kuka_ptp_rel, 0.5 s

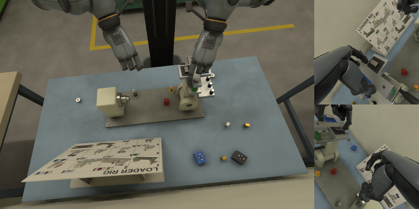R joints 39 69 -26 115 -112 73 -155, 521 -154 307, 0 0 -100, 93 37 0, 19, tips 17 22 108, 26 70 109, 6 44 75, -13 40 67. L joints 46 49 -43 122 46 -80 44, 564 69 291, 0 -1 -100, -92 40 -1, 38, tips 16 -9 124, 27 -82 125, 6 -45 64, -14 -43 57. Torso joints 683. Base. Camera 881 -76 752, -40 -1 -92, 10 99 -5

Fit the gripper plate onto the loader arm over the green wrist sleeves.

R: GRIP(18.7)
L: PTP_REL {A1 -0.58, A2 -0.11, A3 -0.46, A4 -0.22, A5 -0.74, A6 0.65, A7 -0.06}
L: GRIP(23.3)
L: SET_index({index_x -1.0, index_y 1.1, index_z 0.0})
